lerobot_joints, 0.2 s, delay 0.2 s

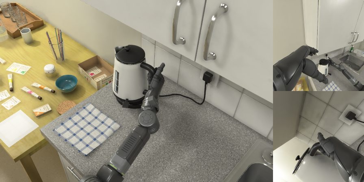R joints 54 12 -15 60 107 -30 16, 723 -97 221, 22 95 24, 97 -25 9, 0, tips 54 100 78, 22 45 79, 5 45 75, -12 44 71, -30 55 80. L joints 108 33 -19 70 84 -99 39, 469 214 561, 8 -73 -67, -92 20 -33, 96, tips 15 12 123, 21 -106 124, 4 -106 125, -13 -107 122, -28 -104 102. Torso joints 292. Camera 92 -672 945, 51 50 -70, 70 -71 0
{"right_j1.pos": 53.8, "right_j2.pos": 11.6, "right_j3.pos": -15.2, "right_j4.pos": 59.7, "right_j5.pos": 107.1, "right_j6.pos": -30.5, "right_j7.pos": 16.4, "right_grip.pos": 0, "right_thumb_x.pos": 54.1, "right_thumb_y.pos": 100.2, "right_thumb_z.pos": 78.0, "right_index_x.pos": 21.8, "right_index_y.pos": 45.0, "right_index_z.pos": 79.1, "right_middle_x.pos": 4.9, "right_middle_y.pos": 44.6, "right_middle_z.pos": 75.0, "right_ring_x.pos": -11.8, "right_ring_y.pos": 43.9, "right_ring_z.pos": 70.6, "right_little_x.pos": -30.0, "right_little_y.pos": 55.4, "right_little_z.pos": 79.8, "left_j1.pos": 108.4, "left_j2.pos": 33.2, "left_j3.pos": -19.2, "left_j4.pos": 70.2, "left_j5.pos": 84.5, "left_j6.pos": -99.3, "left_j7.pos": 39.0, "left_grip.pos": 100, "left_thumb_x.pos": 15.0, "left_thumb_y.pos": 12.0, "left_thumb_z.pos": 123.1, "left_index_x.pos": 21.1, "left_index_y.pos": -105.6, "left_index_z.pos": 124.2, "left_middle_x.pos": 4.0, "left_middle_y.pos": -106.2, "left_middle_z.pos": 125.3, "left_ring_x.pos": -12.6, "left_ring_y.pos": -106.9, "left_ring_z.pos": 121.5, "left_little_x.pos": -28.1, "left_little_y.pos": -104.4, "left_little_z.pos": 102.2, "t1.pos": 292.4}

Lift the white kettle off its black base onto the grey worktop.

{"right_j1.pos": 46.2, "right_j2.pos": 23.9, "right_j3.pos": -16.7, "right_j4.pos": 75.9, "right_j5.pos": 108.6, "right_j6.pos": -28.5, "right_j7.pos": 28.0, "right_grip.pos": 0, "right_thumb_x.pos": 54.1, "right_thumb_y.pos": 100.2, "right_thumb_z.pos": 78.1, "right_index_x.pos": 21.8, "right_index_y.pos": 45.1, "right_index_z.pos": 76.3, "right_middle_x.pos": 4.9, "right_middle_y.pos": 45.3, "right_middle_z.pos": 72.5, "right_ring_x.pos": -11.8, "right_ring_y.pos": 44.2, "right_ring_z.pos": 68.9, "right_little_x.pos": -30.0, "right_little_y.pos": 55.9, "right_little_z.pos": 80.5, "left_j1.pos": 108.3, "left_j2.pos": 33.2, "left_j3.pos": -19.1, "left_j4.pos": 70.5, "left_j5.pos": 84.6, "left_j6.pos": -99.3, "left_j7.pos": 39.2, "left_grip.pos": 100, "left_thumb_x.pos": 15.0, "left_thumb_y.pos": 11.9, "left_thumb_z.pos": 123.1, "left_index_x.pos": 21.1, "left_index_y.pos": -105.6, "left_index_z.pos": 124.2, "left_middle_x.pos": 4.0, "left_middle_y.pos": -106.2, "left_middle_z.pos": 125.3, "left_ring_x.pos": -12.6, "left_ring_y.pos": -106.9, "left_ring_z.pos": 121.5, "left_little_x.pos": -28.2, "left_little_y.pos": -104.4, "left_little_z.pos": 102.2, "t1.pos": 292.6}
